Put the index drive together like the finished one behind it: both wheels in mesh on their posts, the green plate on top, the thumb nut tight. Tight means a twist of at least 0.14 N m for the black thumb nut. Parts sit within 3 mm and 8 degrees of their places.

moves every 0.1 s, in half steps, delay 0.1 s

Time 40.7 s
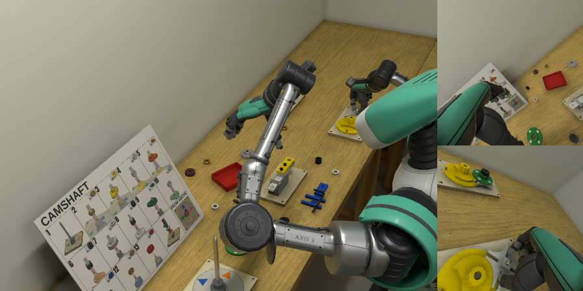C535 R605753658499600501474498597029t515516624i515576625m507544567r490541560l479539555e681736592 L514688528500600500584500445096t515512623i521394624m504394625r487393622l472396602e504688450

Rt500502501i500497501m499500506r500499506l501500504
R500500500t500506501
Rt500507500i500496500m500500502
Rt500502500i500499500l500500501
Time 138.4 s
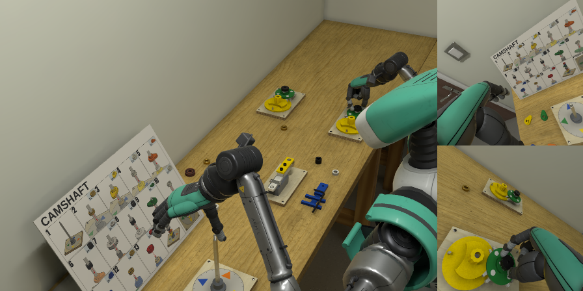C535 R605749657499600501430499571002t501534625i529559625m506544570r490540563l479540557e673746590 L478688450500600500595500468096t515512623i521394624m504394625r487393622l472396602e532699391

Rt509505499i494495497
Rt511506498i494495497
Rt512506498i494494497
Rt512507498i494494498
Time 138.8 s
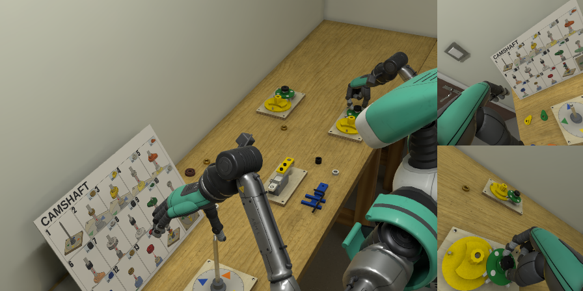C535 R605749657499600501430499571008t505530625i523562625m506544570r490540563l479540557e673746590 L478688451500600500595500469096t515512623i521394624m504394625r487393622l472396602e532699391

Rt511508498i494493498
Rt510510498
Rt505500500i496501500
Rt503498500i498503500
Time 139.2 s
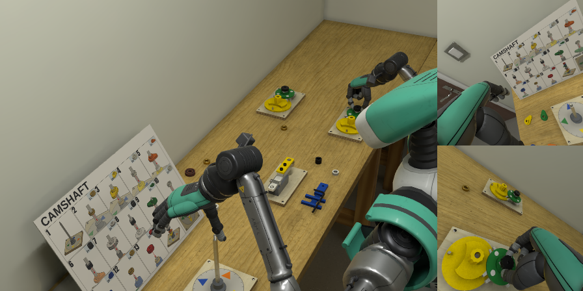C535 R605749657499600501430499571012t513528625i516565626m506544570r490540563l479540557e673746590 L478688451500600500595500468096t515512623i521394624m504394625r487393622l472396602e532699391

Rt502496499i499505499
Rt499497499i502504499
Rt493499500i508501500
Rt487503500i513497500
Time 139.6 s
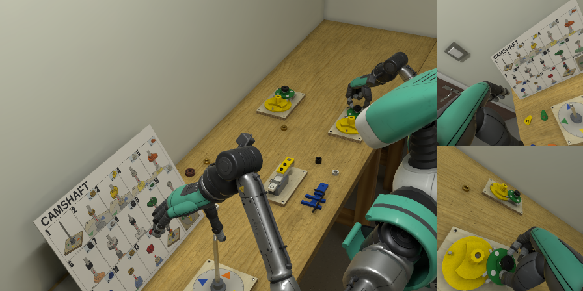C535 R605749657500600501430499571018t512524624i518570625m506544570r490540563l479540557e673746590 L478688450500600500595500469096t515512623i521394624m504394625r487393622l472396602e532699391

Rt485507500i514493500
Rt490509500i509492500
Rt498509500i501492500
Rt506511499i495490498
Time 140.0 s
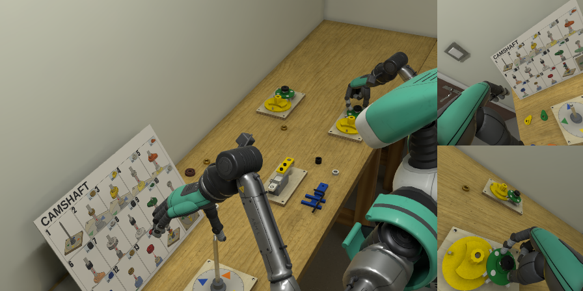C535 R605749657500600501430499571005t498532625i531561625m506544570r490540563l479540557e673746590 L478688450500600500595500468096t515512623i521394624m504394625r487393622l472396602e532699391

Rt509511499i494490497
Rt509506500i495493498
Rt509505500i496494498
Rt510505499i495495498
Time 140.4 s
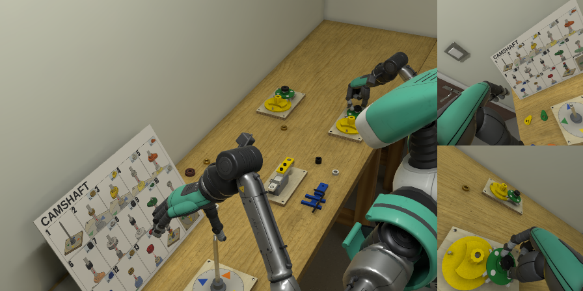C535 R605749657499600501430499571003t501534625i528560625m506544570r490540563l479540557e673746590 L478688450500600500595500468096t515512623i521394624m504394625r487393622l472396602e532699391

Rt510506499i494495498
Rt511506498i493495497
Rt512507498i494494497
Rt511508497i494493497
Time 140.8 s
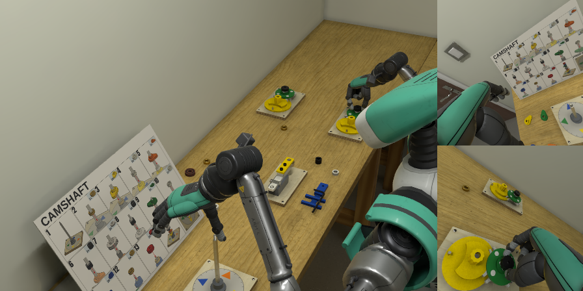C535 R605749657500600501430499571009t507530625i521563625m506544570r490540563l479540557e673746590 L478688451500600500595500469096t515512623i521394624m504394625r487393622l472396602e532699391

Rt510509498i495492498
Rt509510498
Rt503498500i498502500
Rt501495500i499505500
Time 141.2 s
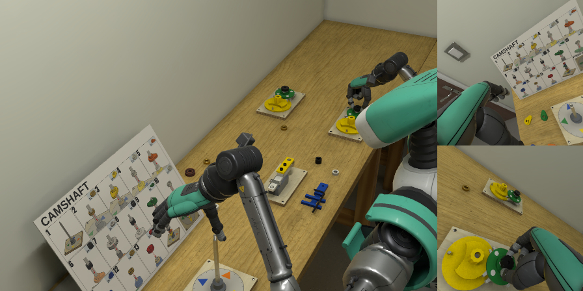C535 R605749657499600501430499571011t514528625i515565625m506544570r490540563l479540557e673746590 L478688451500600500595500468096t515512623i521394624m504394625r487393622l472396602e532699391

Ri500505500
Rt495498500i505503500
Rt489502500i511498500
Rt485506500i515494500
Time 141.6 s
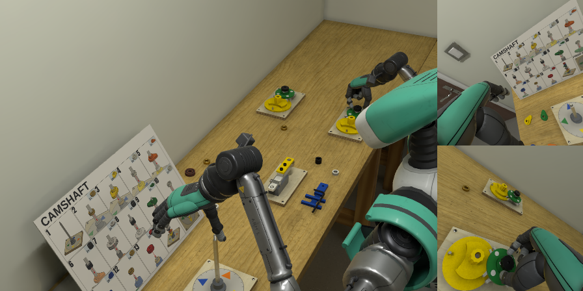C535 R605749657500600501430499571017t509525625i520569625m506544570r490540563l479540557e673746590 L478688450500600500595500468096t515512623i521394624m504394625r487393622l472396602e532699391

Rt487508500i512492500
Rt496509499i505492499
Rt504510499i497491498
Rt509511499i494490497
